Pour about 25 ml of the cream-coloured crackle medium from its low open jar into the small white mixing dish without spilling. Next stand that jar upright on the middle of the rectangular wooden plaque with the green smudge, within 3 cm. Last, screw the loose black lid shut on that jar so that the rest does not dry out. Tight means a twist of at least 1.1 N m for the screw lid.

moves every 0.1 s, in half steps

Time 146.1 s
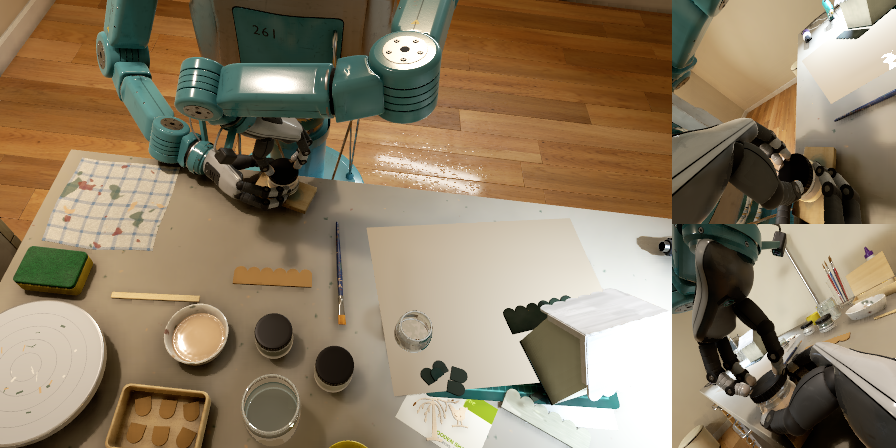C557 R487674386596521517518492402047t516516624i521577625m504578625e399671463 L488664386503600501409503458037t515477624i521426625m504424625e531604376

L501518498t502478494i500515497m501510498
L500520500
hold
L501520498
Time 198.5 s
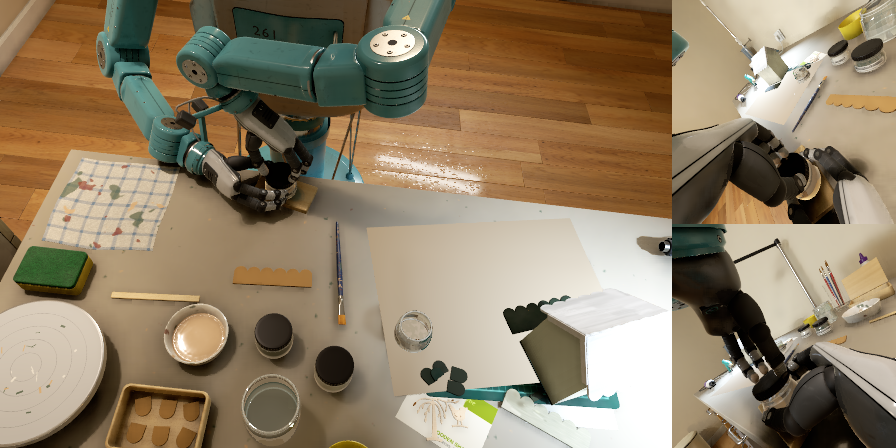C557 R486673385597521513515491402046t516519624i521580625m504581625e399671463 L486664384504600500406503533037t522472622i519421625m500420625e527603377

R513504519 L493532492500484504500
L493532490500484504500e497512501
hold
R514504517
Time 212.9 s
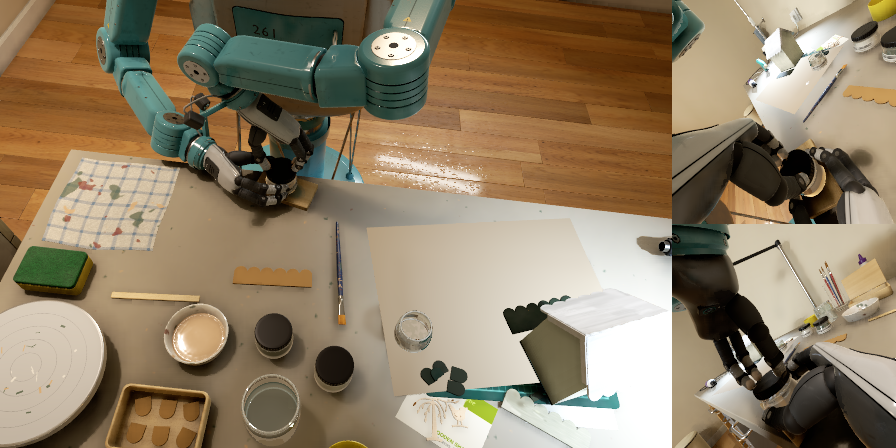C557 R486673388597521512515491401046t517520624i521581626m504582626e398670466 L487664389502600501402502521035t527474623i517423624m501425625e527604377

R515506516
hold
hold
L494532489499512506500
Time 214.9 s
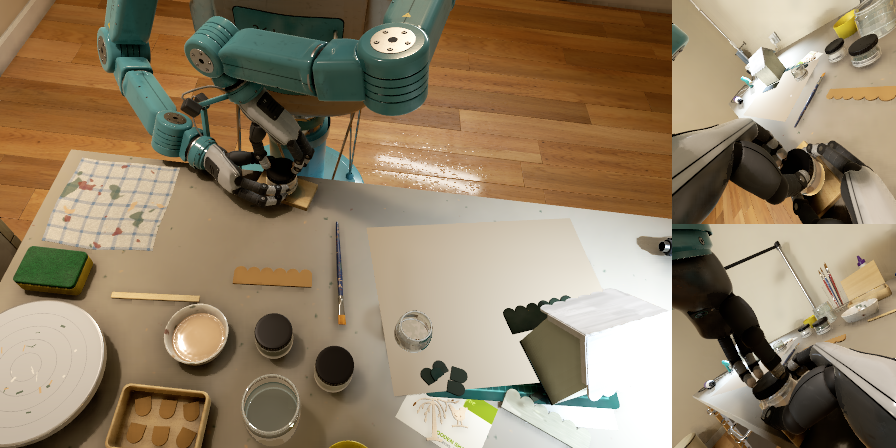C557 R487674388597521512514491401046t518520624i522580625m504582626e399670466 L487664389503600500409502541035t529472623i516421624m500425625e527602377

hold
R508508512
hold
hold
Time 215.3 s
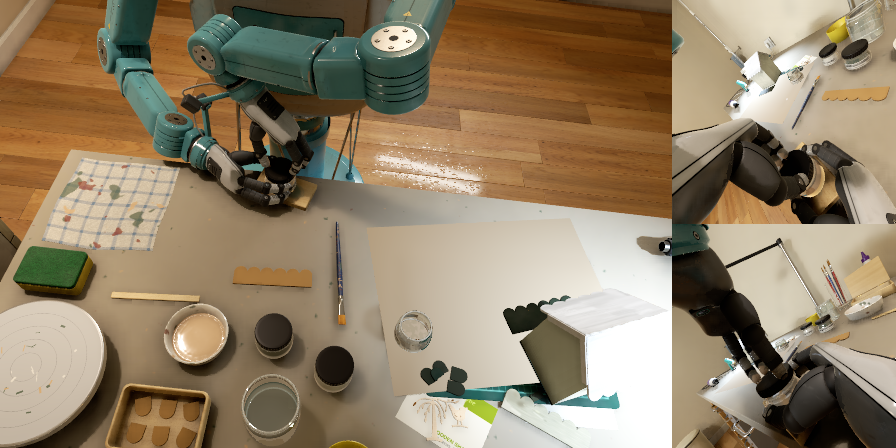C557 R487674389597521514516491402044t518523624i522580625m505582626e399671466 L486664389502600500410502545036t526474623i517422624m501424626e527601377

R506508507 L493528490501492503500
R505508503 L495528491501476503500
R503508499 L497526492501468503500
R502508496 L498526495501470503500
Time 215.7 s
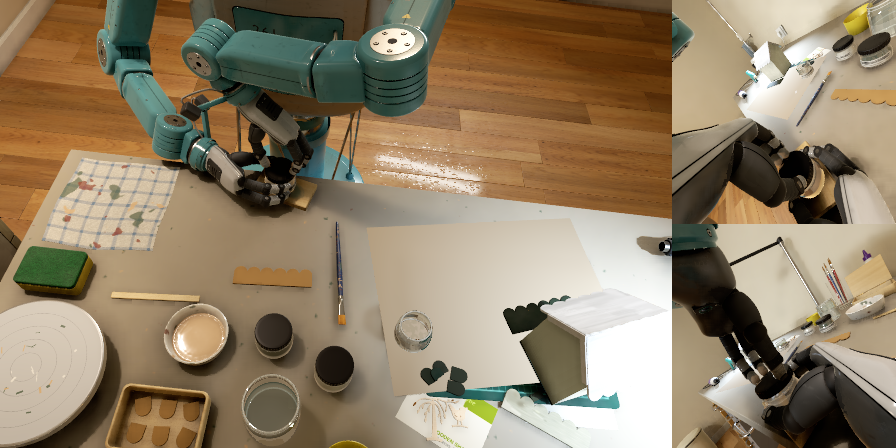C557 R487674388597521515517491402043t518521624i522578625m505580626e399671465 L486664388502600500405502530037t521475623i520423625m502423626e527603377

Ri499479496m499485497 L500526496502480501500
Rt499524494i498481496m499487497 L499526497
hold
hold
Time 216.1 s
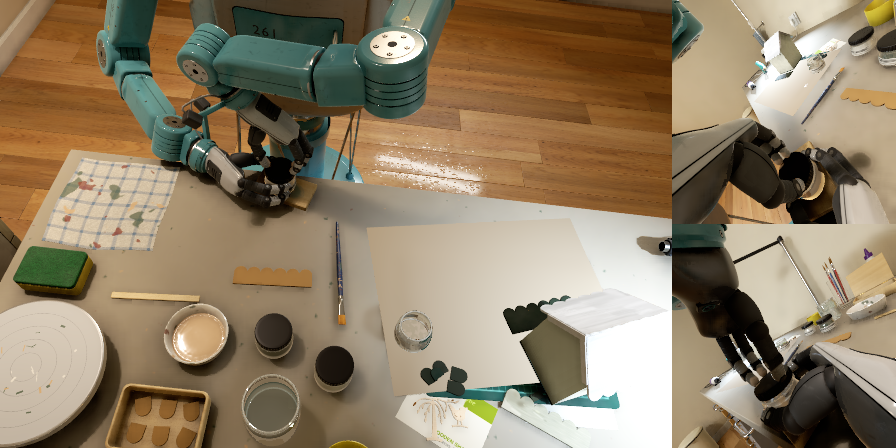C557 R488674388597520516518491402044t518519624i521576625m504578626e399671464 L486664388502600500402502521037t518476623i521424625m503423626e527603377

R499502497500500500500
hold
hold
hold
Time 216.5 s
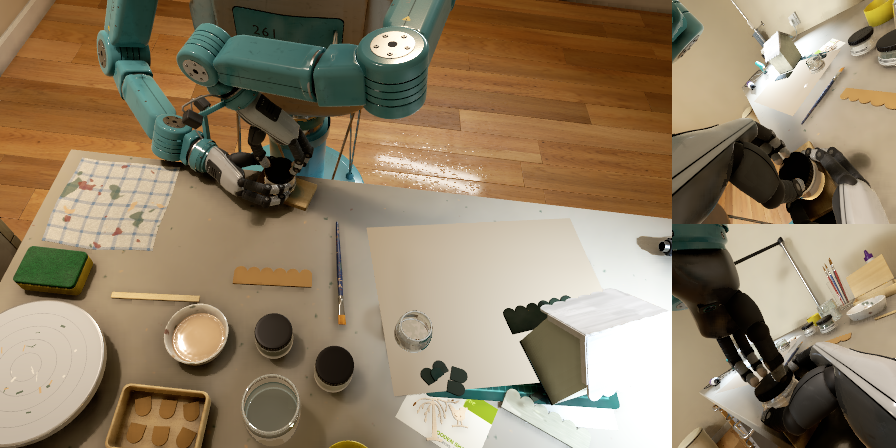C557 R488673387597520515517491402044t517519624i521576625m504578626e399671464 L486664388502600500402502522037t518476623i521424625m503423626e527603377

R499502497500500500500
hold
hold
hold
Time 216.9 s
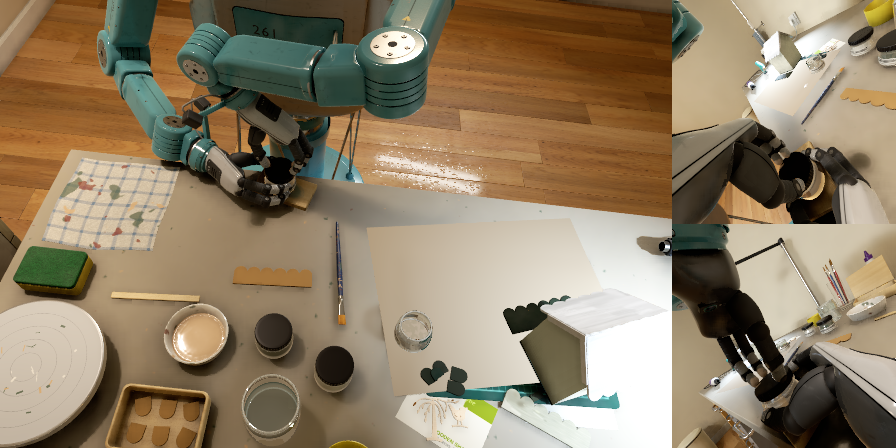C557 R488673387597520515517490402044t517519624i521576625m503578626e399671464 L486664388502600500402502522037t518476623i521424625m503423626e527603377

Rt500518496i500487498m501492498 L500526500
Rt500505500i500496500m500498500 L502526501502498501500
R496504498502498501500t500499500i500501500m500501500 L500526500502490501500
R492506498504498502500t500499500i500501500m500501500 L500526500502480501500
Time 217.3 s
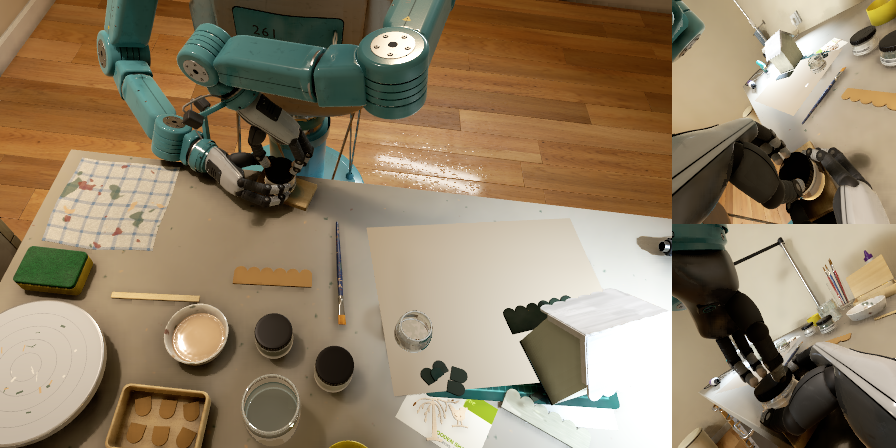C557 R487673387597521515518491402047t517517624i521577626m504579626e399671464 L487664388502600500402502519037t518476624i522424625m503424626e527603377

R488506497t500499500i500502500m500502500 L498526499502472501500
R486502496t499498500i500502500m500502500 L498526499502470501500
R489500495t499494500i500505500m500505500 L497526501502472501500t503478494m501511497
R491500496t498493500i500506500m500505499 L497526501502476501500
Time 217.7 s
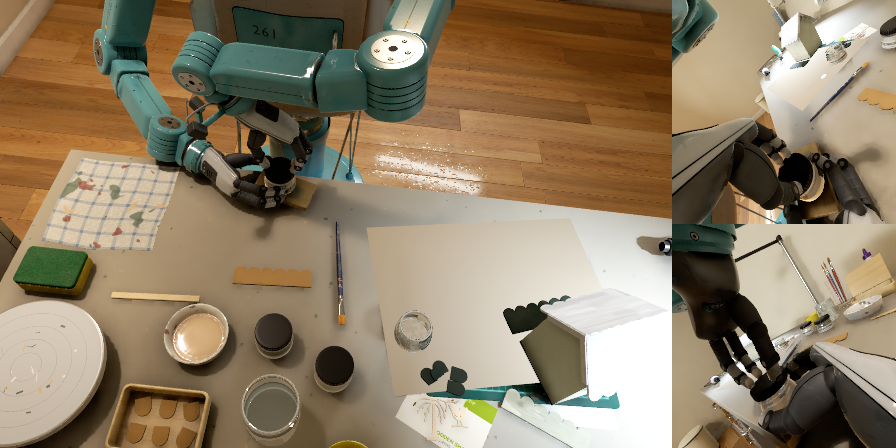C557 R485674387596521516518492402054t517513625i521581626m504583626e397670464 L486664387502600500400502500037t513476623i523425625m504424626e527605377

Rt498494500m500503499 L499526502504484502500
Rt498498500i500501500m500499500
Rm500498500
hold
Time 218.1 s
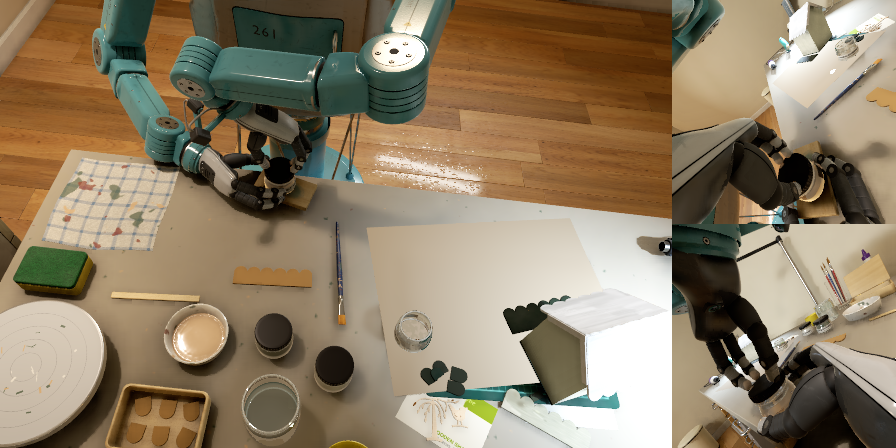C557 R485674387596521516518492402062t515508625i521585626m504585626e397670464 L486664387502600501400502494037t512476623i523425625m504423626e528605377

Rt500501500
R501500498 L499526502501494503500
L499526502501484503500
R502500501 L500524500502478501500
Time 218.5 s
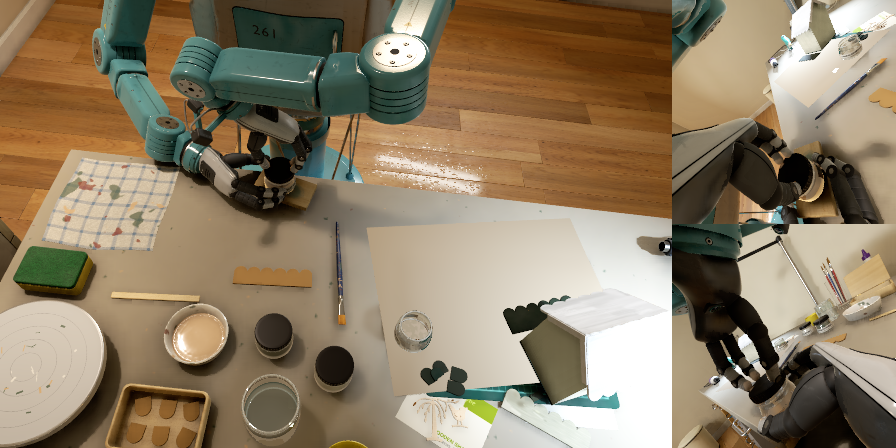C557 R485674387596521516518492402061t515509625i521585626m504584626e397670464 L486664387502600500401502489037t512476623i523426625m504423626e528606377

R502500501 L498524499502476501500
L497524501502480501500
R501500498
hold
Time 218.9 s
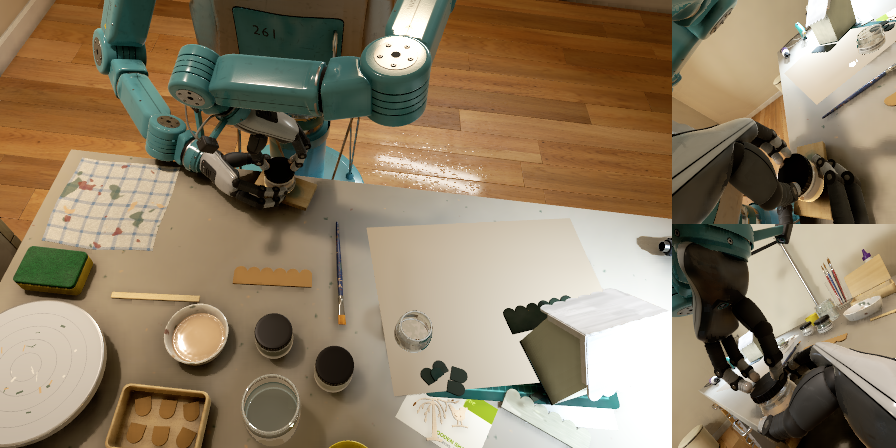C557 R485673387596521516518492402061t515509625i521585626m504584626e397670464 L486664387502600501402503478037t511476623i523426625m504423626e528606377

L499524502501498503500
hold
hold
Rt500502500i500498500m500497500
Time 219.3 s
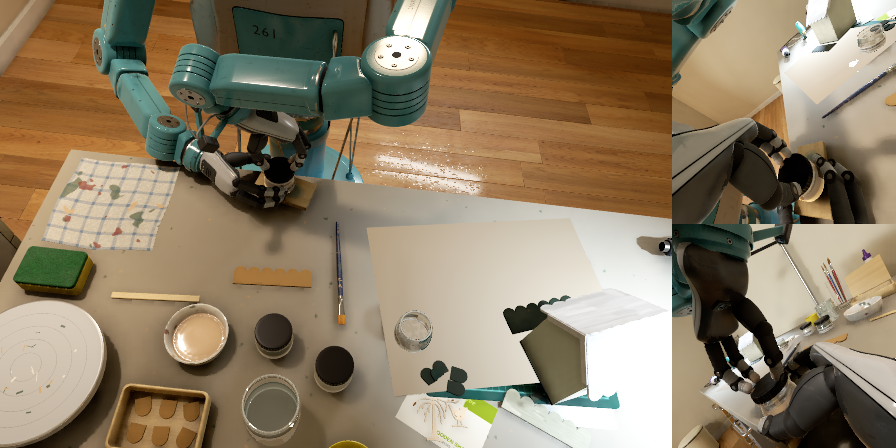C557 R485673387596521516518492402061t515509625i521585626m504584626e397670464 L486664387502600501402502478037t512477623i523426625m504424625e528606377

Rt500504500i500496500m500495500
Rt500504500i500496500m500495500
Rt500504500i500496500m500495500
Rt500504500i500495500m500494500
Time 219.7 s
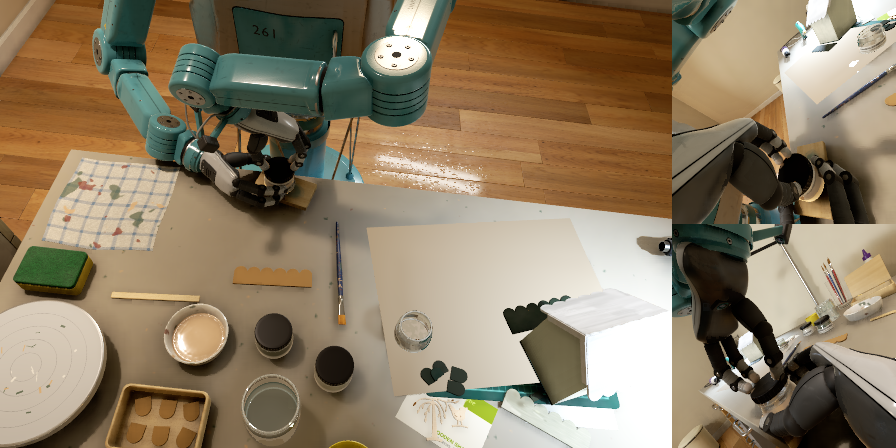C557 R485673387596521516518492402052t515513625i521581626m504579626e397670464 L486664387502600501403502478037t512477623i523426625m504424625e528606377

Rt500504500i500495500m500500499
Rt500499500i500495500 L500526500
Rt500505499i500496499m500496499
Rt501516498i500490498m500492499
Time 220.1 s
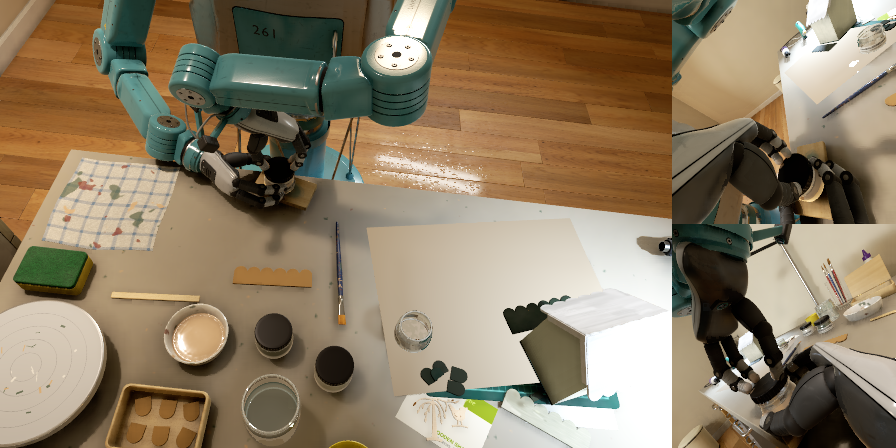C557 R485673387596521516518492402050t515514624i521578626m504579625e397670464 L486664387502600501403502478037t512477623i523426625m504424625e528606377

Rt501526495i500484497m500489498
Rt502527494i499482497m501489498
Rt501528493i499481496m501488497
hold
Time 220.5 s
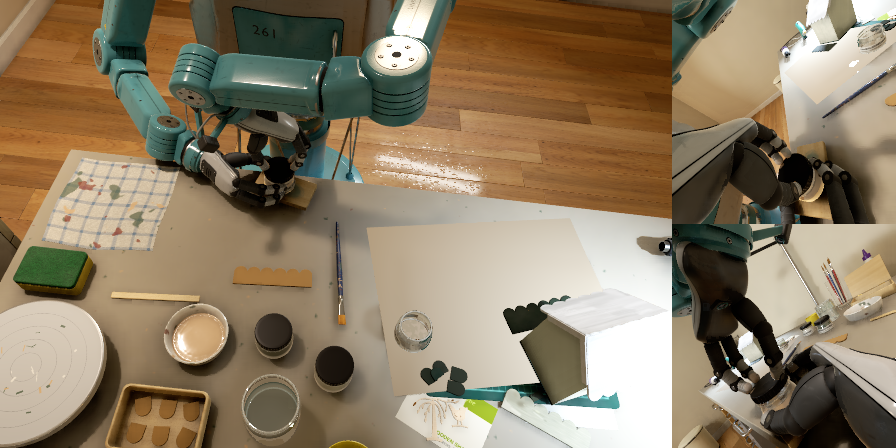C557 R485673387596521516518492402046t516516624i521576625m504578625e397670464 L486664387502600501403502478037t512477623i523426625m504424625e528606377

hold
Rt501527494
hold
hold
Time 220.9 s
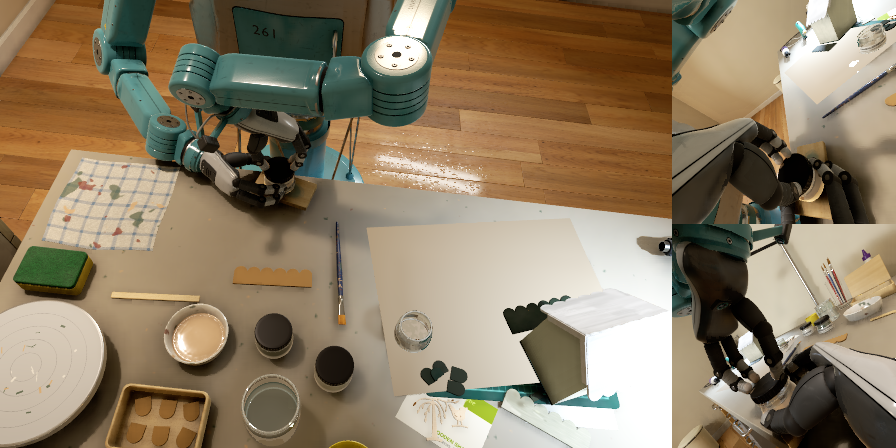C557 R485673387596521516518492402046t516516624i521576625m504578625e397670464 L486664387502600501403502478037t512477623i523426625m504424625e528606377

R500502500 L498526499501512503500
R501502503 L497528501501528503500
R502502505 L497528501501534503500
L496528498501534503500
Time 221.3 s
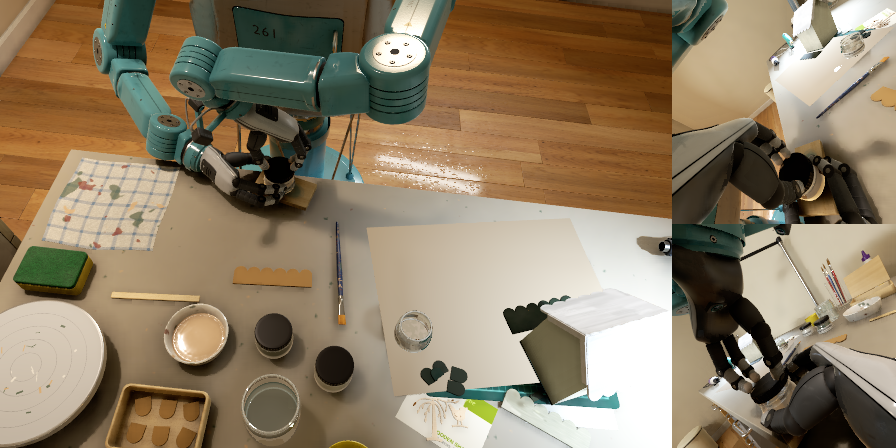C557 R485673387597521515517492402046t516516624i521577625m504578625e397670464 L486664388502600501400502493037t517477624i522425625m503425625e528605377

L497528497501522503500
hold
hold
R504502506 L498530495501510503500
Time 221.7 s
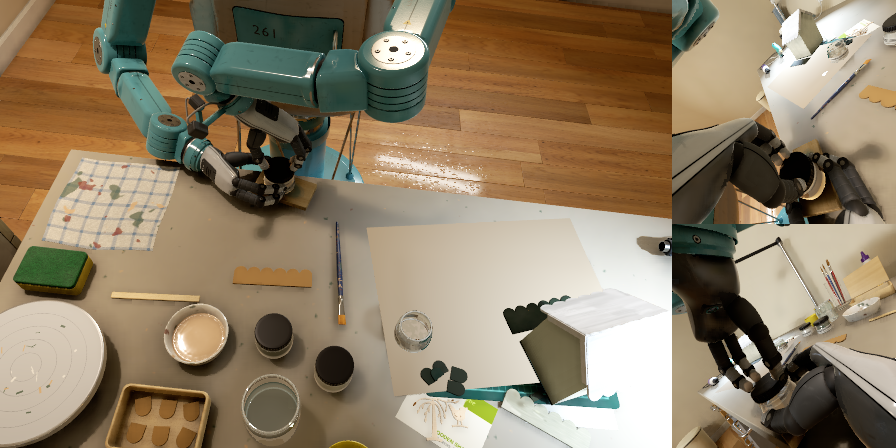C557 R485673387597521515517492402046t516517624i521577625m504578625e397670465 L486664388501600501400501501037t520476624i521425624m503425625e527605377

L498530495501518503500
R505502509 L498530495501522503500
L496530494501520503500
L496530494501516503500
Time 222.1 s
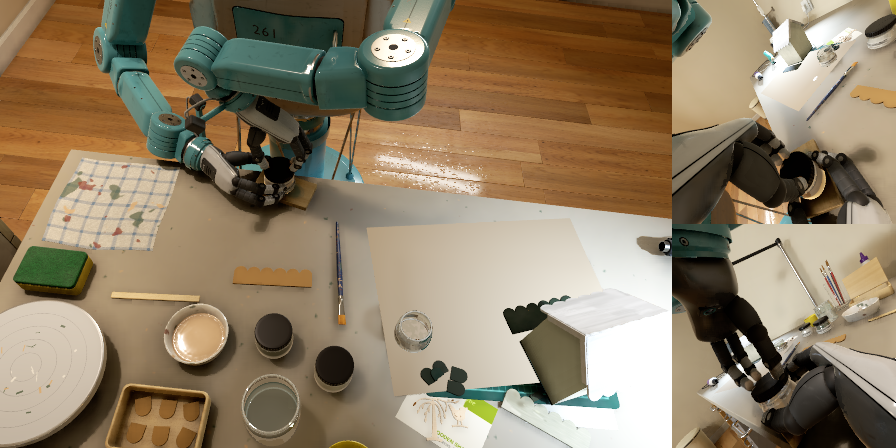C557 R485673388597521514516492402046t516518624i521578625m504579625e397670465 L486664388501600501401501512037t522476624i520424624m503425625e527604377

R506502507
hold
hold
R507502510 L496532494501510503500
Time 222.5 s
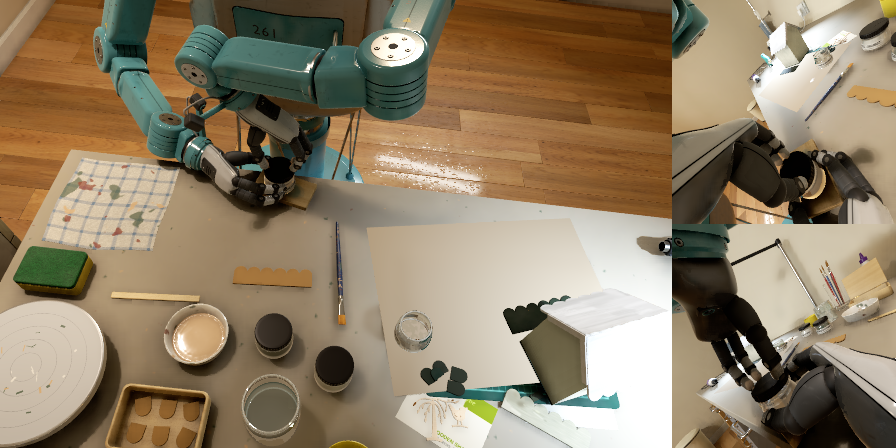C557 R485673388597521514516492402046t516518624i521578625m504579625e397670465 L486664388501600501401501514037t523476624i520424624m502425625e527604377

L494532493500516504500
R508502510 L493532492500520504500
R508504510 L493532492500520504500
hold
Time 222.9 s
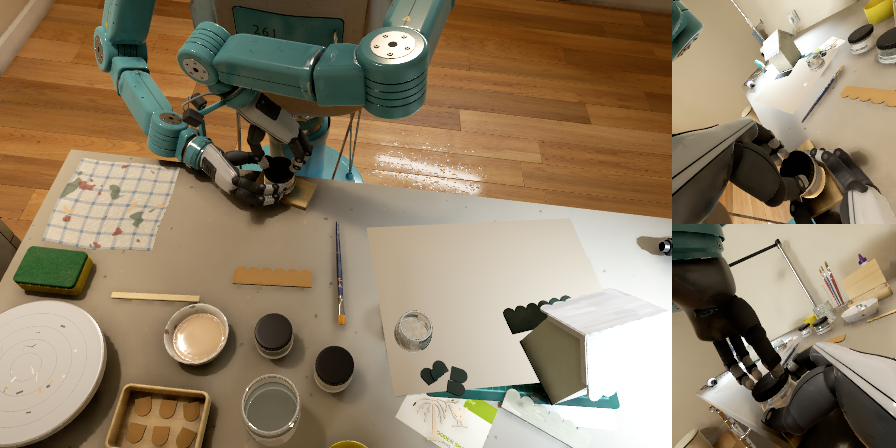C557 R485673388597521513515491402046t516519624i521579625m504580625e397670466 L486664389501600501403501523036t524475623i519423624m502424625e527603377

Rt500524494i500477496m500485498
hold
L493532490502508505500
hold
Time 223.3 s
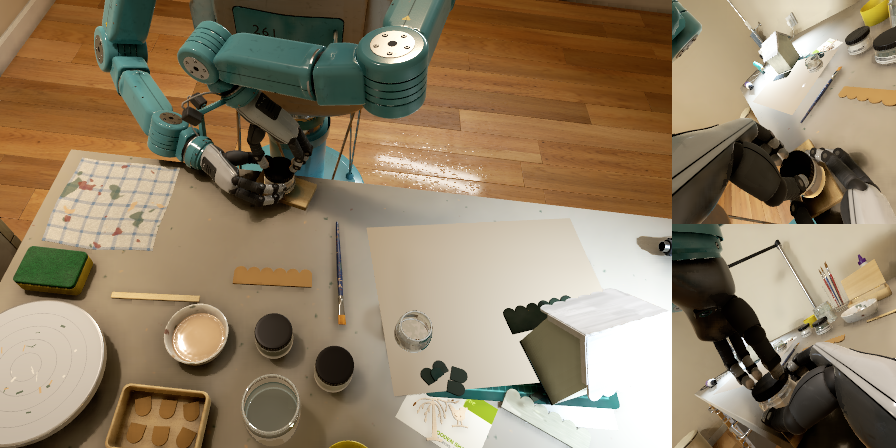C557 R485673388597521513515491402046t516519624i521579625m504580625e397670466 L486664389501600501403501524036t525475623i518423624m502424625e527603377

hold
R508504512 L493532492500512504500
R509504513 L491532491500516504500
R508504515 L492532490500518504500
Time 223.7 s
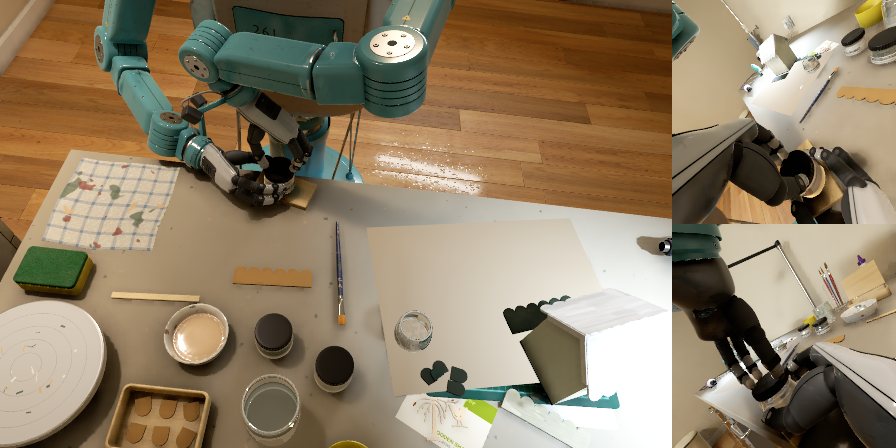C557 R485673388597521513515491402046t516519624i521579626m504580626e397670466 L486664389502600501404501527036t526474623i518423624m501424625e527603377

R510504516 L492532490500518504500
R510504516t501524494i500478496m501485497
L492532490500510504500
hold
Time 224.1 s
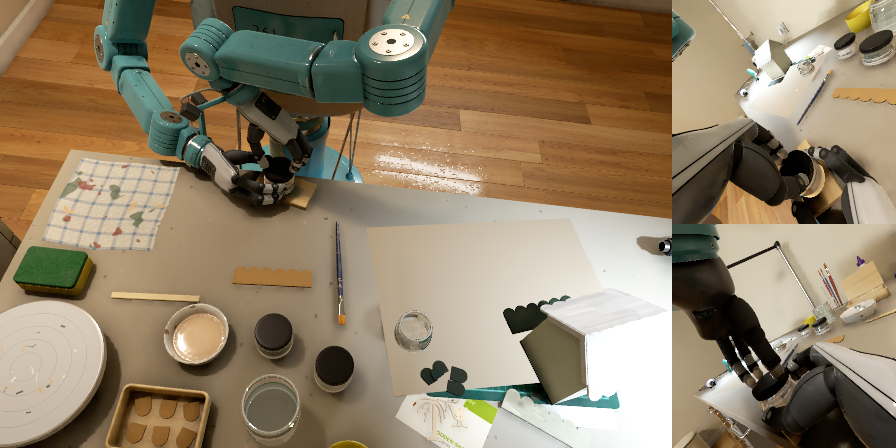C557 R485673388597521512514491401046t517520624i521580626m504581626e397670467 L486664389502600501405502532036t526474623i517422624m501424625e526603377

hold
L493530490502512505500
R513506515 L493530490501516507500
L492530490501518507500e507520499
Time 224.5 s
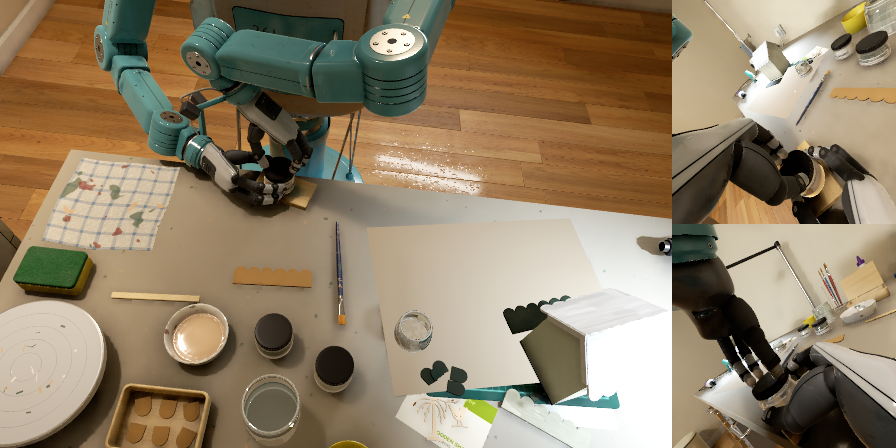C557 R485673388597521512514491401046t517520624i521581626m504581626e397670467 L486664389502600501406501535036t526474623i517422624m501424625e527602377

L492530490501518507500e507522499
hold
hold
R514506517 L492530490500512504500
